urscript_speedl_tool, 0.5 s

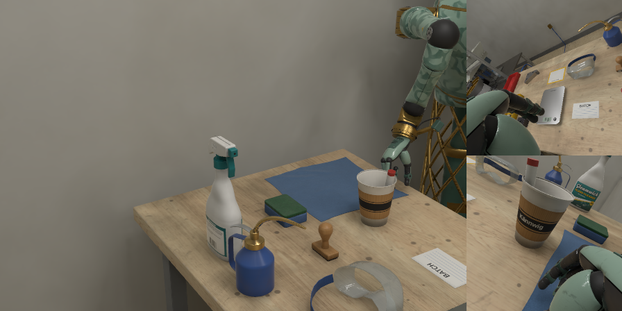R 388 804 1531, 17 93 -33, -89 0 -46, 19, tips 13 18 104, 13 61 105, 5 37 62. L 520 442 1479, 0 100 0, 27 0 96, 81, tips 13 10 103, 18 -89 104, 3 -89 105. Camera 1739, -1 42 91, 100 3 0

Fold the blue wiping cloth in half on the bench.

speedl(in_tool([-0.011, 0.004, 0.019, 0.00, 0.00, 0.00]), a=5) # right
rq_move(195) # right
set_thumb([0.000, 0.000, 0.000]) # right
set_index([0.000, 0.000, 0.000]) # right
set_middle([0.000, 0.000, 0.000]) # right
speedl(in_tool([0.002, 0.001, -0.001, 0.00, 0.00, 0.00]), a=5) # left
rq_move(0) # left
set_thumb([0.000, 0.000, 0.000]) # left
set_index([0.000, 0.000, 0.000]) # left
set_middle([0.000, 0.000, 0.000]) # left
